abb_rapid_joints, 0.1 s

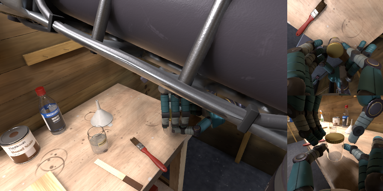R joints 53 69 4 119 84 65 -111, 545 -145 57, 63 77 -11, 77 -64 -1, 63, tips 0 -48 232, 37 150 219, 0 43 234, -37 153 216. L joints 7 69 49 107 -79 66 -142, 551 -137 109, 0 0 -100, 64 -77 0, 94, tips 0 63 232, 37 -60 235, 0 -60 235, -37 -60 235. Torso joints 242. Camera 244 362 604, 56 -60 -56, -76 -65 -7
T_ROB_R: MoveAbsJ [53.1,68.8,3.6,118.8,84.4,64.5,-111.1], vmax, fine, tool0;
T_ROB_R: g_MoveTo 63.0;
T_ROB_R: Set_thumb [0.0,-47.8,231.6];
T_ROB_R: Set_index [36.8,149.8,218.8];
T_ROB_R: Set_middle [0.0,43.5,234.1];
T_ROB_R: Set_ring [-36.8,152.5,216.1];
T_ROB_L: MoveAbsJ [7.1,69.0,48.6,107.3,-78.6,66.0,-142.4], vmax, fine, tool0;
T_ROB_L: g_MoveTo 94.3;
T_ROB_L: Set_thumb [0.0,62.8,231.8];
T_ROB_L: Set_index [36.8,-60.0,234.8];
T_ROB_L: Set_middle [0.0,-59.9,234.8];
T_ROB_L: Set_ring [-36.8,-59.9,234.8];
Set_torso [242.0];

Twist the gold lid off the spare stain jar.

T_ROB_R: g_MoveTo 48.0;
T_ROB_R: Set_thumb [0.0,-22.4,224.9];
T_ROB_R: Set_index [36.9,144.6,222.4];
T_ROB_R: Set_middle [0.0,8.1,222.6];
T_ROB_R: Set_ring [-36.9,141.5,223.1];
T_ROB_L: MoveAbsJ [7.2,69.0,48.6,107.4,-78.6,65.9,-142.4], vmax, fine, tool0;
T_ROB_L: g_MoveTo 94.2;
T_ROB_L: Set_thumb [0.0,63.3,231.5];
T_ROB_L: Set_ring [-36.9,-59.7,234.7];
